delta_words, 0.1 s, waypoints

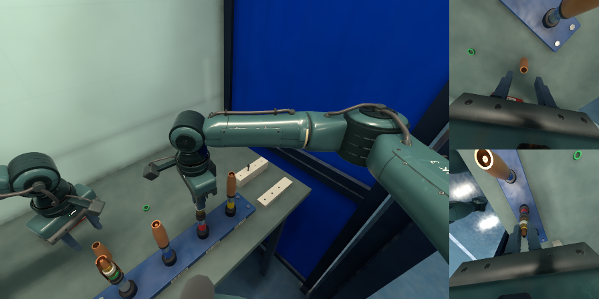R -64 418 303, 0 100 0, -53 0 85, 14. L -328 464 242, 0 100 0, -40 0 -92, 46. Base. Camera 596, 0 64 77, 100 0 0

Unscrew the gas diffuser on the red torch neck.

R right 0 ccw 11 close 7 L down 1 cw 1 close 1 B500500500
